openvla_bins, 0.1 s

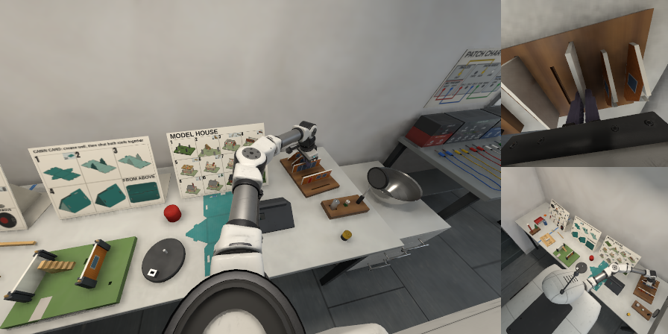R 295 -17 871, 26 62 74, -34 -66 67, 5. Base. Camera 651, 0 -71 -70

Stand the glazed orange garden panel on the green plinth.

128 122 122 128 128 128 0 128 128 128
